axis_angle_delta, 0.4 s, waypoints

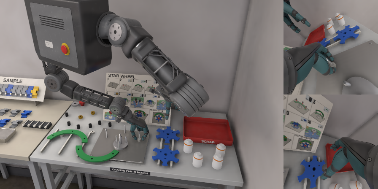R 364 -285 147, 1 -1 -100, 100 0 1, 96, tips 15 -9 124, 23 101 125, 6 103 125, -10 40 67. L 215 -172 20, -2 -5 -100, -63 78 -3, 25, tips 15 -27 124, 23 -67 125, 6 -67 125, -10 -40 66. Base. Camera -622 -822 860, 70 53 -48, 60 -80 0

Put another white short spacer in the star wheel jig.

right position: -0.4 0.5 0.0; rotation: -0.01 -1.00 -0.03 0.2; gripper: 5.5; thumb: 0.0 2.1 0.1; index: 0.0 -2.3 0.0; middle: 0.0 -2.1 0.0; ring: 0.0 0.0 0.0
left position: 0.2 1.4 7.0; rotation: 0.99 -0.07 -0.08 0.3; gripper: 2.5; thumb: 0.0 0.0 0.0; index: 0.0 0.0 0.0; middle: 0.0 -0.1 -0.1; ring: 0.0 0.0 -0.1
base: 0.0 0.0 0.0
